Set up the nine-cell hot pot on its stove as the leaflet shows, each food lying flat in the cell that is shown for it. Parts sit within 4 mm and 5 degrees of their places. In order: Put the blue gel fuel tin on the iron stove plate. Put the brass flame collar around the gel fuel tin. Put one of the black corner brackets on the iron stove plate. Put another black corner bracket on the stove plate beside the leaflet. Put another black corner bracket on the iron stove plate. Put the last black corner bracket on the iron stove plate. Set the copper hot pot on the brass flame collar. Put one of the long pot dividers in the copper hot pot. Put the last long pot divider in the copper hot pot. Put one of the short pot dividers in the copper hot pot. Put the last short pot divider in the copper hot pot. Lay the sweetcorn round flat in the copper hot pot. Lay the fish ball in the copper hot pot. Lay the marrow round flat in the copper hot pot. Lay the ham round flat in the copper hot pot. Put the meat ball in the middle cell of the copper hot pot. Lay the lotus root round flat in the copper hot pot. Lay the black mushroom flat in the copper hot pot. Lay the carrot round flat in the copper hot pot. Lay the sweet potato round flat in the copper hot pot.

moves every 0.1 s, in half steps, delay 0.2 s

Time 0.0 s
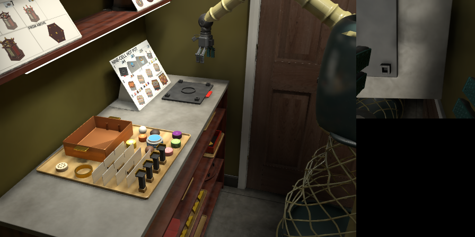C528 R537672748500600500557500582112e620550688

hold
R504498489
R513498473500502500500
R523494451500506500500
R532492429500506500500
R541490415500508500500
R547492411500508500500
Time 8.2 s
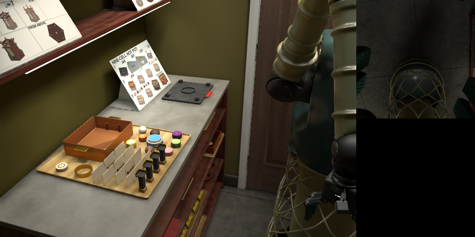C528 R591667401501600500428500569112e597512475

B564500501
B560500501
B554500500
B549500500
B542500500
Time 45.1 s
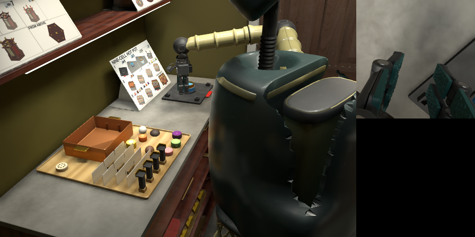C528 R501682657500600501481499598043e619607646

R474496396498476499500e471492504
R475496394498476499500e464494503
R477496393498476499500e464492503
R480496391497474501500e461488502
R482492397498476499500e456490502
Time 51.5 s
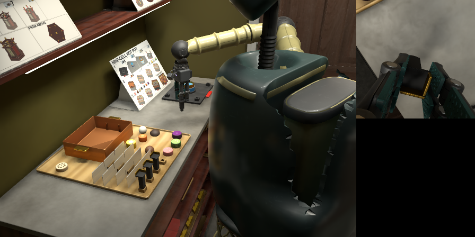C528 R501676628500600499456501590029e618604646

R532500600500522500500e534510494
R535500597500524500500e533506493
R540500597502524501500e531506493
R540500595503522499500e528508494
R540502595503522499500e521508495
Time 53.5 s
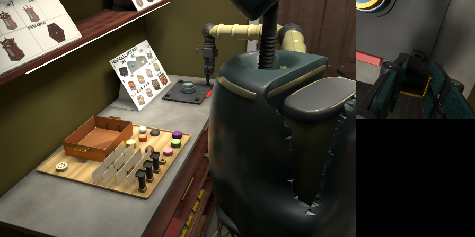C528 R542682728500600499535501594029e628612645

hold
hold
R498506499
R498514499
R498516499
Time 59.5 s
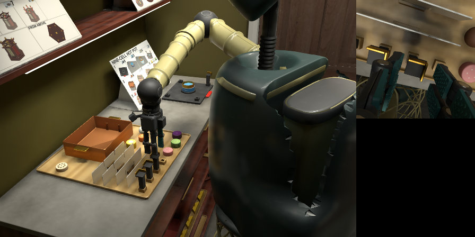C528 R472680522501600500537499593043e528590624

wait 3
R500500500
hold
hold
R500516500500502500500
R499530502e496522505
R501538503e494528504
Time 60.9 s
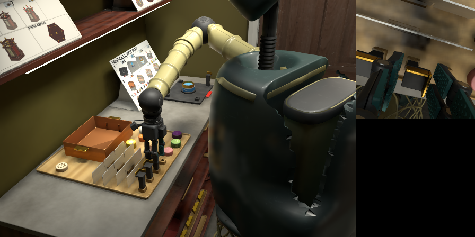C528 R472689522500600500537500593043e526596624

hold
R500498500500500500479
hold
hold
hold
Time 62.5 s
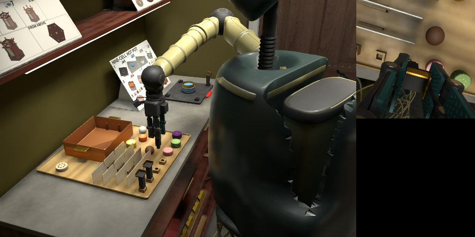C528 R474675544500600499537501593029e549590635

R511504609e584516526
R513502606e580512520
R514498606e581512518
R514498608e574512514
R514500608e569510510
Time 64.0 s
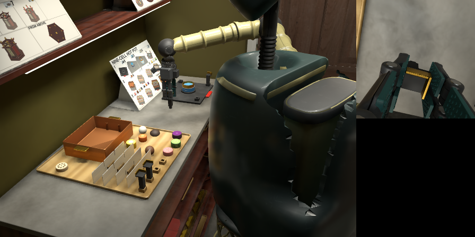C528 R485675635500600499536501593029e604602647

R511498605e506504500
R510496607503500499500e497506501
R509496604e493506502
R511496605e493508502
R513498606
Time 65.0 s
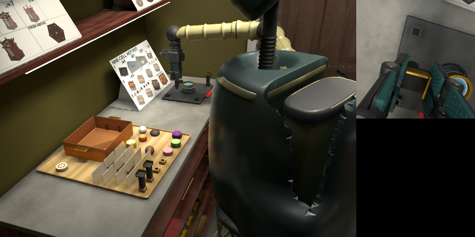C528 R493675695500600499536501593029e603606647

R511500609
R510498607e434522500
R507498604
R505508592503498499500
R500516582
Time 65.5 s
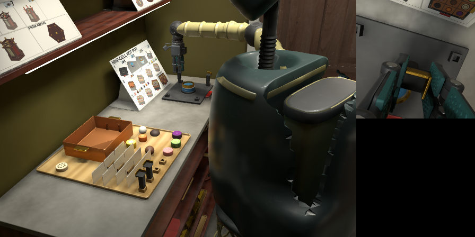C528 R497676725500600498536501593029e588610648

R498524555504500500500
R498526532
R499516514
R495504502
hold
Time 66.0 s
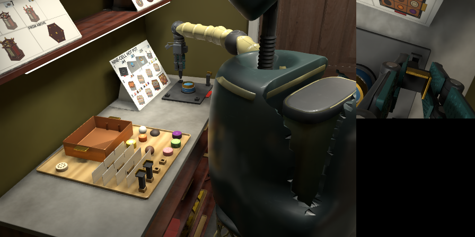C528 R499681744500600499536501593029e565618645

hold
R499498497
hold
hold
hold
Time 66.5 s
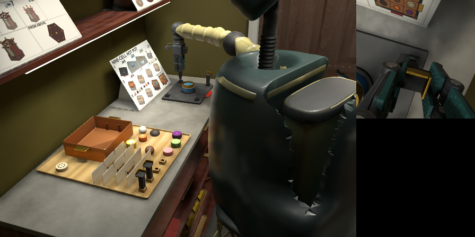C528 R498682745500600500536500593029e564619644

hold
R499506497
R501516496
R501518498
R502514501
R500512500
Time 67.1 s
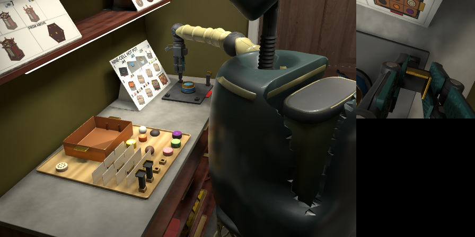C528 R498685745500600500536500593029e565620645

R498506499
hold
R499498497
hold
hold
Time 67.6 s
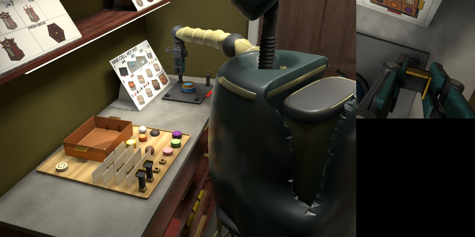C528 R498687745500600500536500593029e564621644

hold
hold
R499496497
hold
hold
R501496498500500500514
R501496498500500500510
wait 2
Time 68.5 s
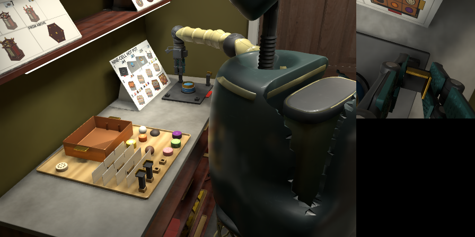C528 R498687745500600500536500593040e564621645

R498496499
R499480497
R500460494500498500500
R499452480500496500500
R496458462500494500500e560474512
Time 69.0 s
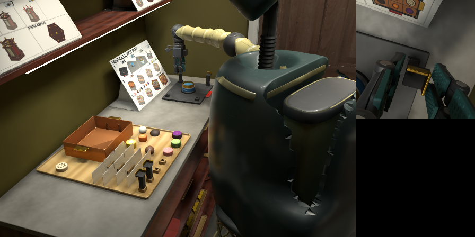C528 R498684745500600500535500594039e565620645

R492474439500488500500
R489490417500484500500
R486496402498482499500
R487498396497480501500
R486500394497480501500e566492502
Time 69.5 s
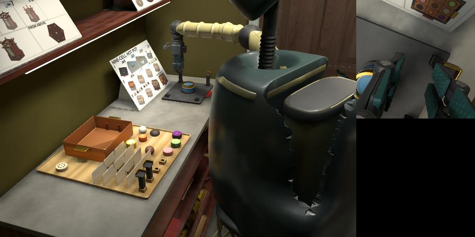C528 R496677729500600501526499597039e582612647

R487500390497480501500e555496502
R486498392498480499500e543492500
R486498394498480499504e535492499
R486500394496480499500e529496498
R486500392496480499500
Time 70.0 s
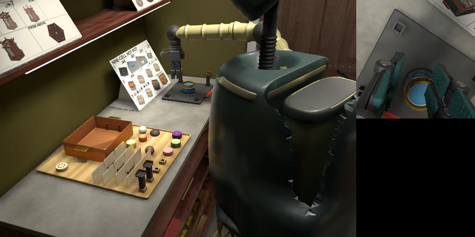C528 R492677700500600502507498600039e600608648

R487500394497480501500
R486502392497480501500e513496499
R484500391498480499500e504498500
R483500395498478499500e498494499
R484500393498478499500e494496500
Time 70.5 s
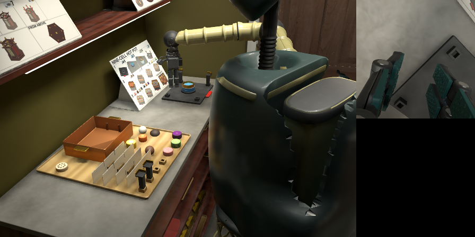C528 R489677671500600501488499599043e606606647

R484500393496480499500e489498500
R482500392496480499500e485494501
R482500392498480499500e478494500
R483502395498480499500e474496501
R486502394498480499500e472494500
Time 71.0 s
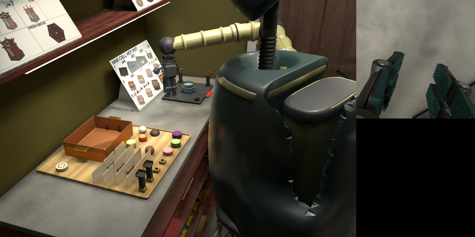C528 R484677639500600501467499594043e603604647

R486498394498480499500e466492500
R485496395498480499500e464490499
R486498394498480499500e456492498
R484500391498480499500e451496498
R486500394498480499500e446494496
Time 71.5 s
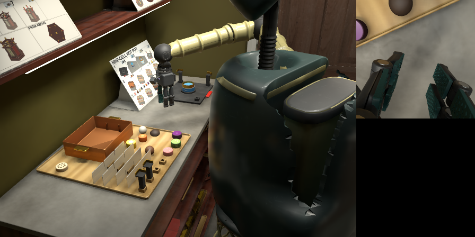C528 R481676613501600501451500587043e596602647

R486500394498480499500e442492495
R484498393499480502500e437490491
R484500393499480502500e433492489
R487500396498482499500e427492484
R487502396498482499500e425494484
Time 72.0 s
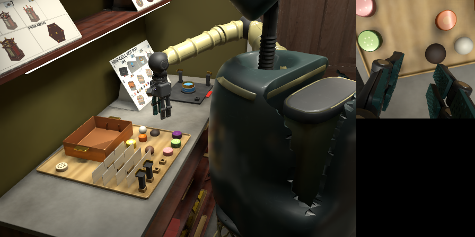C528 R477676583500600501435499576043e580599645

R487502396498480499500e422496480
R487500396498480499500e418492474
R486498394500480500500e413492470
R486498392500480500500e409494465
R486500394498480499500e410494461
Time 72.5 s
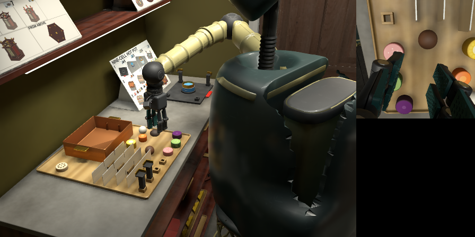C528 R473676555501600501422500563043e558597640

R485498395498480499500e409496454
R484498397497480501500e412498451
R486500398499482502500e413500447
R488504405500482500500e418502447
R490510415498484499500e428504448
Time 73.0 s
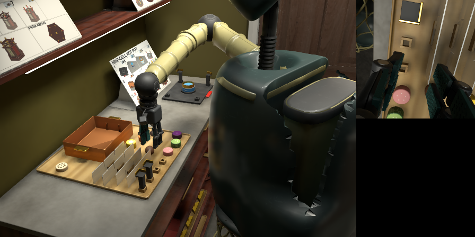C528 R469676526500600501412500547043e533595628

R492516439498488499500e448508463
R496520462499492502500e466514476
R498514482
hold
hold
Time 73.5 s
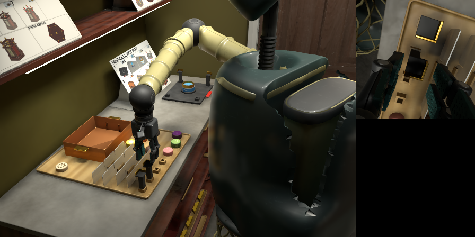C528 R467680508500600501407500537043e515596615

hold
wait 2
R499502502
hold
R500500500
hold
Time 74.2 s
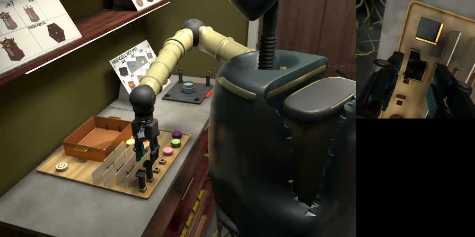C528 R467680508500600501407500537043e515597615

hold
R500514500
R500530500498498499500
R500536500e494528500
R500534500e494526500
R500526500
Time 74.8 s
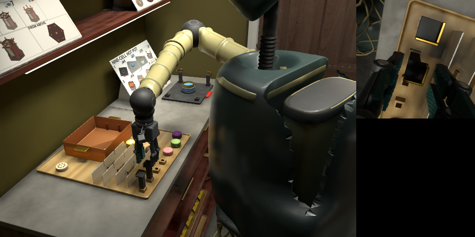C528 R467684508500600500407500536043e514599615

R500514500500500500479
hold
hold
R500500500
R500498500
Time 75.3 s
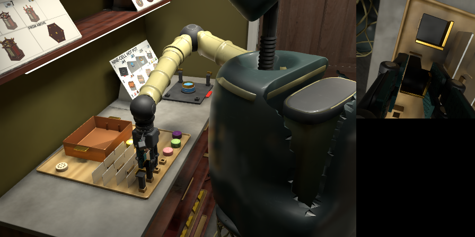C528 R467689508501600500407501536029e513602615

R500480500500502500500
R500460506500504500490e512480507
R506446530500514500500e536470523
R512444556500526500500e560464538
R522456577501540498500e576474549
R526472587501548498500e585482552
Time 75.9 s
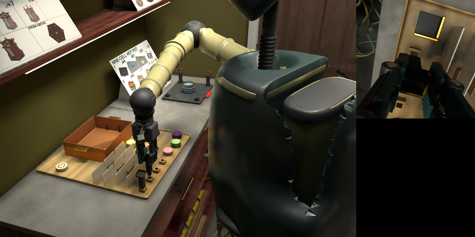C528 R467682511500600500409500541029e517598618

R525488596500552500500e595488554
R525496602500554500500e600490552
R526500604501554498500e600498547
R525500606501556498500e601502544
R525500606501556498500e601502537
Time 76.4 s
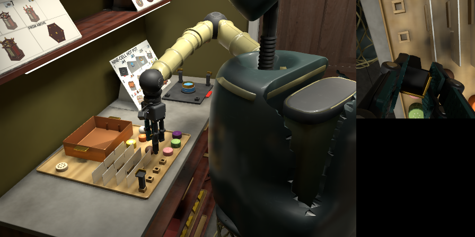C528 R474675536500600499436501577029e542593632

R523500606503556499500e597500531
R524502608503556499500e597504527
R524504608502554501500e598506523
R525504606500554500500e594506517
R526500604501556498500e587506512
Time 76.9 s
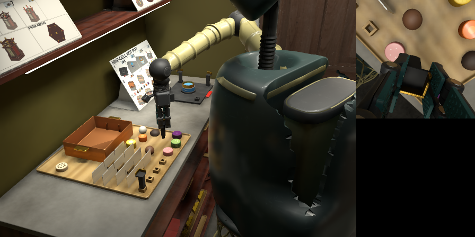C528 R481676566501600499484501599029e570594643

R527500601503556499500e583506508
R531500602503556499500e583508507
R533500603502556501500e578510503
R536502602502556501500e575510499
R538504601501554498500e576506497
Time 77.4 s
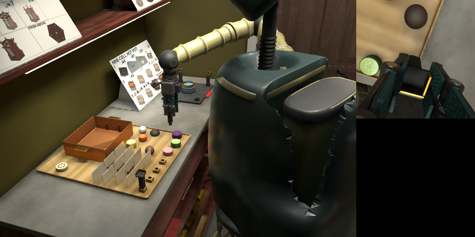C528 R488677595501600499537501593029e595597646

R541504599501554498500e572510496
R540500597502556501500e567510494
R541498599502556501500e561506492
R541498599501554498500e552510492
R539500599501554498500e548512493
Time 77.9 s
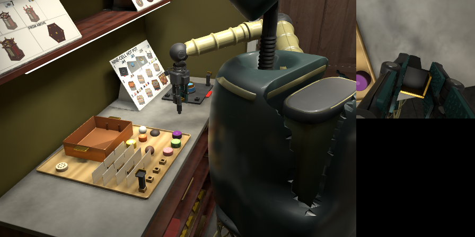C528 R499678623500600499580501560029e616600645

R541500599503556499500e546512492
R545498599503556499500
R542500596502554501500
R537502594502552501500
R533506586503548499500e519510496
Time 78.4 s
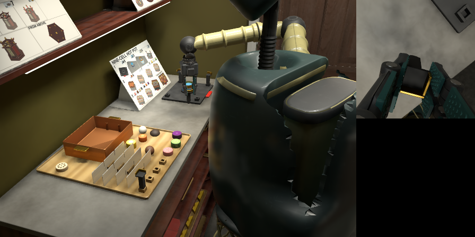C528 R511678651500600499599500511029e630603643

R532508579503544499500e516514498
R523514556502532501500
R514518536502520501500
R505512515503510499500
hold
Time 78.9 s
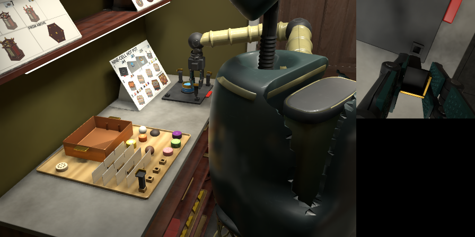C528 R521680674499600499595500469029e636605642

R499496497500500500500
hold
R500500500
R499506497
R498514495
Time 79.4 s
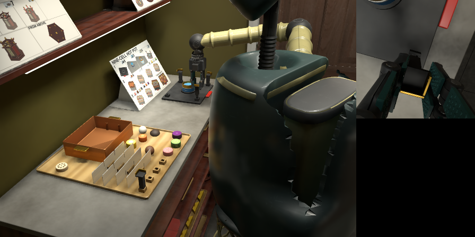C528 R522682676500600500593500464029e636606642

R498516495
R499516497
R501512498
R501508496
hold
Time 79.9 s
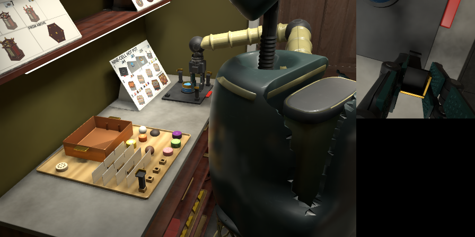C528 R522686676500600500593500464029e635606642

hold
hold
R499500497498500499514
R499500497498500499510
hold
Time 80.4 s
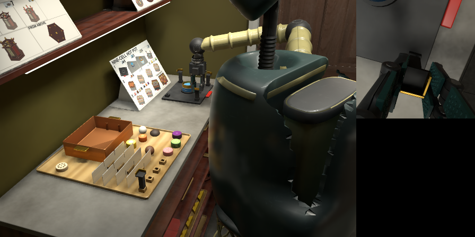C528 R522687676499600500593501465031e635607642

hold
R501488498
R501468498
R496456488500496500500e508492497
R489456472500494500500e501490498
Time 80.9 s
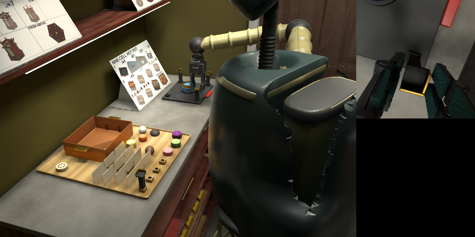C528 R522685676500600499593500465039e635606642

R480468452500488500500e494488500
R469484426500482500500e486494503
R463496408500478500500
R460500403500476500500
R460500403500476500500e467490507
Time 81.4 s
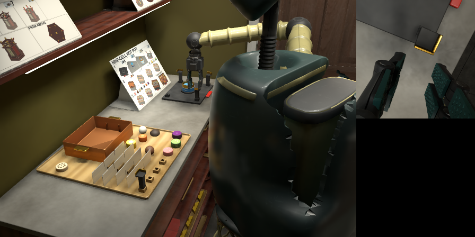C528 R517677662499600500597501475039e635604642

R463500402498474499500e465494508
R461500401498474499500e462494509
R459500402498476499500
R457500402498476499500
R456498404500476500500e443486508
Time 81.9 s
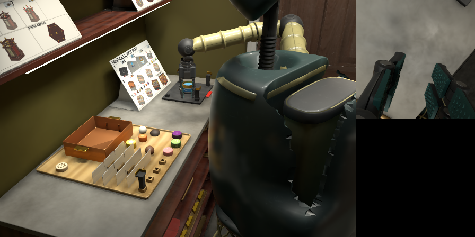C528 R505678633500600500600500501039e623600644

R458498404499476502500e440492507
R458498404497476501500e431492506
R458496404498474499500e428486504
R458496404500474500500e425484501
R461496401500476500500e422484497
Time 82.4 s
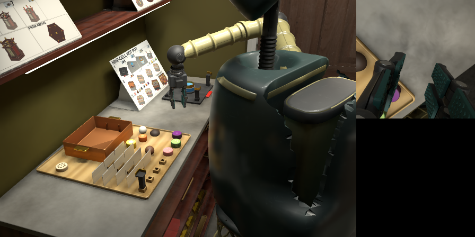C528 R494677609500600500597500522039e609597646

R464498400497476501500e419486494
R463498402497476501500e419492494
R463498402500476500500e411494491
R467500402500476500504
R473502399498476499500
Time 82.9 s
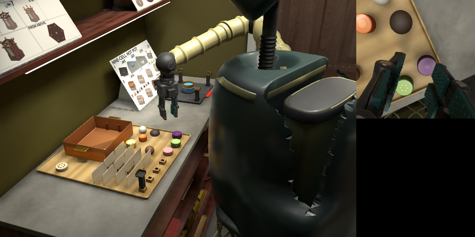C528 R484676582500600500589500545039e586593645

R475502398497474501500e414496479
R475500398497474501500e409500473
R476500396500476500500e405496469
R474500396500476500500e404494465
R475500394497476501500e403496456
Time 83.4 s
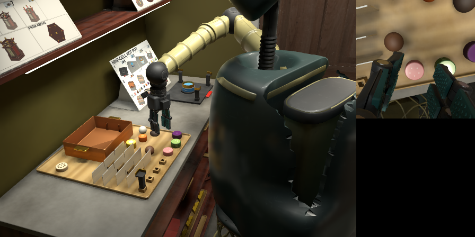C528 R476677554500600500576500565043e560590639

R474498396497476501500e405496452
R474498400500476500500e406498449
R474498400500476500500e410500446
R474500402498476499500e415502443
R477500405497476501500e420504441
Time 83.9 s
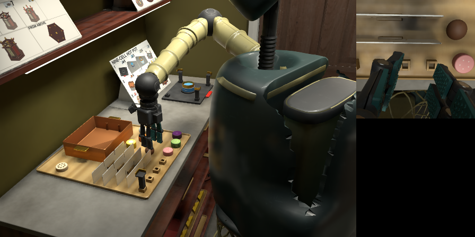C528 R468677522500600500557500582043e527589622

R476504407499476502500e423506440
R475508411500478500500e424512436
R480514426500482500500
R487518452497488501500
R494516476497494501500
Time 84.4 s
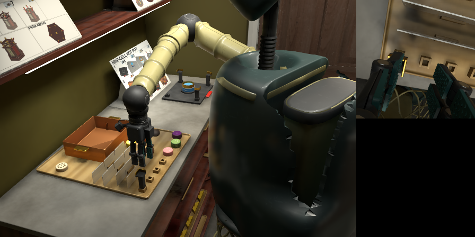C528 R462678498501600500539499592043e506590605

hold
R501500498
hold
hold
R500516500e496510499
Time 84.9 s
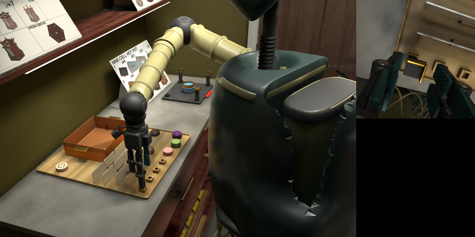C528 R461680495501600499536500593043e504591603

R499532497501500503500e491518496
R499538497e489522496
R501534498e491520496
R501524498
R501514498
